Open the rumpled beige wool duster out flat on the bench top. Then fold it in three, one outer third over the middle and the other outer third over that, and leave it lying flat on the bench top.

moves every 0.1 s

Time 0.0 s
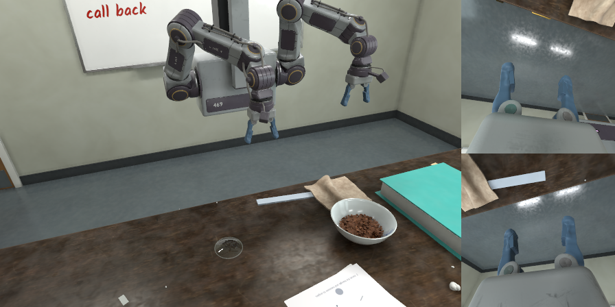C529 R512601452500600500404500474072e461523481 L597593496500600500404500474072e544514519

hold
Le502498504
Le504495509
Le506494513
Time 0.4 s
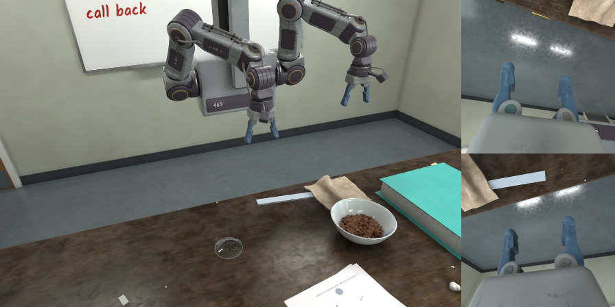C529 R512601452500600500404500474072e461523481 L597593495500600500403500474072e545514520

hold
hold
hold
hold
hold
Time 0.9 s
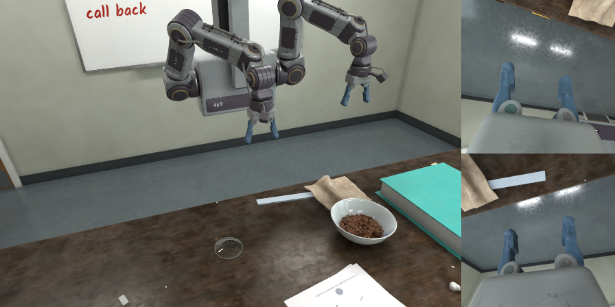C529 R512601452500600500404500474072e461523481 L597593496500600500404500474072e546513523

B500502500
B500512500
B500528500
B500543500
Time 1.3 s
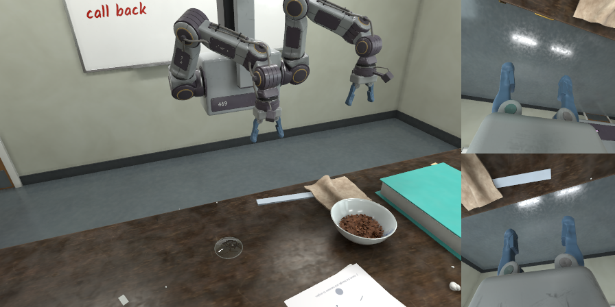C529 R519601454500600500404500474072e466523482 L604593497500600500404500474072e551513524

B500553500
B500556500
B500554500
B500547500
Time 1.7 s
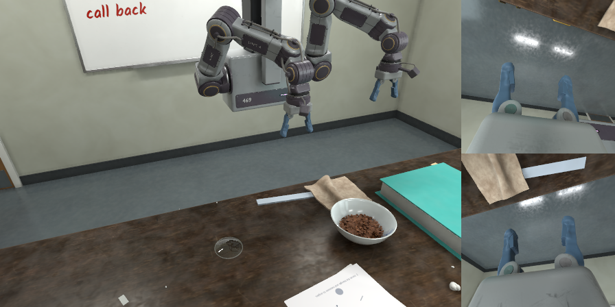C529 R542601460500600500404500474072e489523488 L627593504500600500404500474072e573513530

B500535500
B500519500
hold
hold
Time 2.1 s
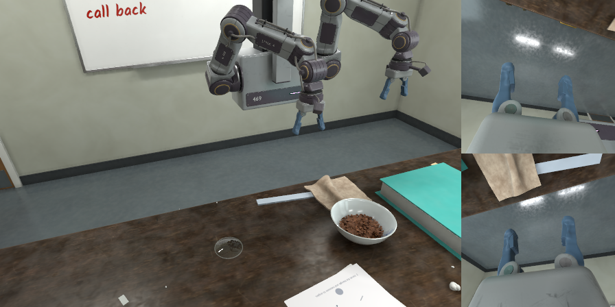C529 R549601462500600500404500474072e499523491 L634593506500600500404500474072e583513533

hold
hold
hold
hold
R501504496500500500460 L494505492500500500460
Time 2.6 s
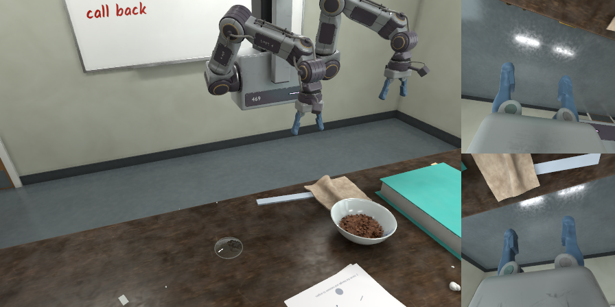C529 R549601462500600500404500474072e498523490 L633593505500600500404500474072e582513533

R502509491500499500460 L486510483500500500460
R503514485500498499460 L476518470500500501460
R503518481500498499460 L469523460500500501460
R504522478500498499465 L464527454499500501465
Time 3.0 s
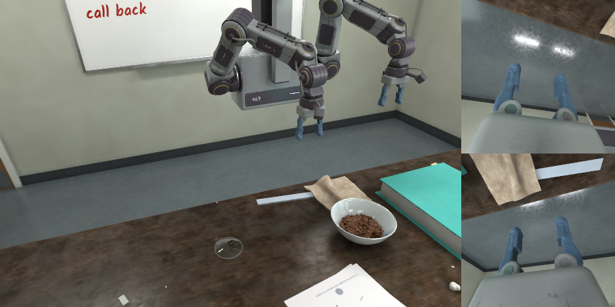C529 R550604458501600500404501472050e500525488 L628597498499600501404500474050e582514529

R505525475500498499500 L461529451499500501500
R505527473500497498500 L460530450499500502500
R506528472500497498500 L460530450e506514477
R506529472500497498500 L460530449e511514477
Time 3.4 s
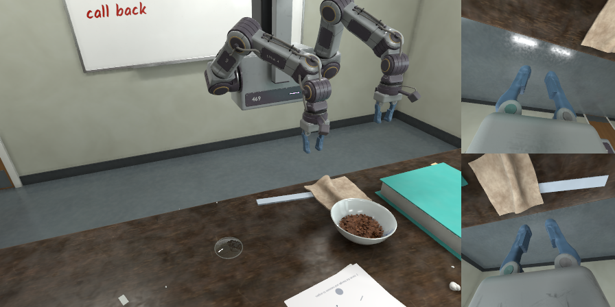C529 R551612450502600501405502470024e504532483 L616607482499600501404499474023e581518521

R506529472500497498500 L459530449498500502500e512516477
R506530474500497498500 L459530449e509521473
R506531475 L459530449498499502500e508524471
R506532479500498499500 L460531450e507528470
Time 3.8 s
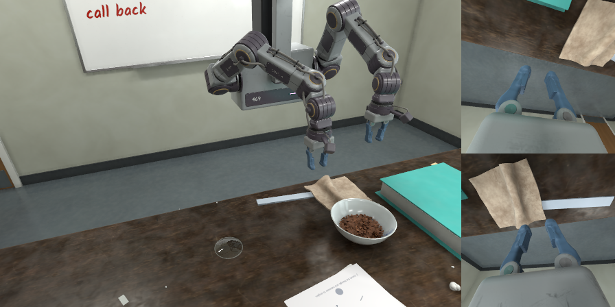C529 R553622442503600502406504467024e508541479 L603616466497600500404497474023e585525513

R506533483500498499500 L461533452
R506532488 L464538457499500502500
R505529492 L468542464
R505526495 L475543475
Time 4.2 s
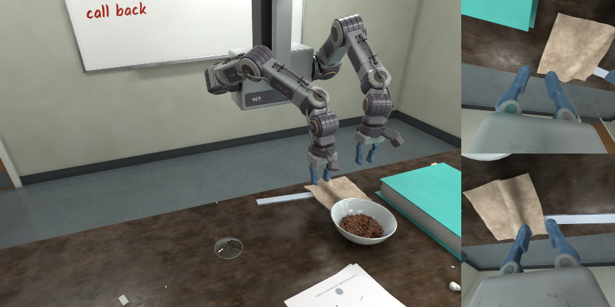C529 R555632437504600502406504465024e512550476 L592628452496600500404496473023e586536503

R504522497 L483538485
R503515499 L490527492
hold
hold
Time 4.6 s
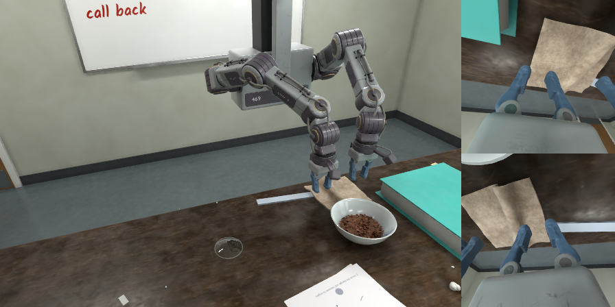C529 R556638436504600502406505465024e514555475 L588637448495600499404495473023e585544498

hold
R500500500
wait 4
R499500499
hold
hold
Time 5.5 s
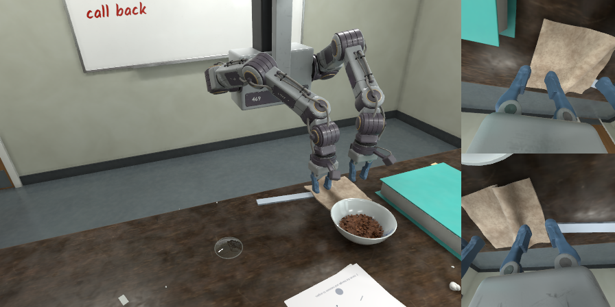C529 R556638436504600502406505465024e514555475 L588638448495600499404495473023e585544498

R500500500
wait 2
R500507500499500502500 L500508500500500498500
R500515500499499503500 L500515500501500496500e499510495
R500522500499499504500 L501522500501500495500e501514494
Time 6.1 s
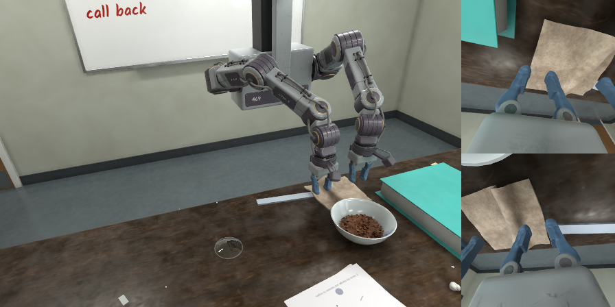C529 R556639436503600501406503465024e515556475 L588640448497600499404497473023e584545498

R500524500499500503500 L500524500e504516493
R500523500499500502500 L500523500
R500520500 L500520500
R500514500 L500514500
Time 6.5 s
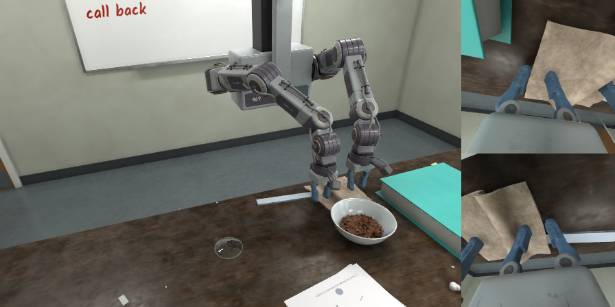C529 R556647436500600501406500465024e517562476 L588647448500600500404500473023e586550496

hold
R500504500
hold
hold
R500503501500500500477 L500503501500499499490
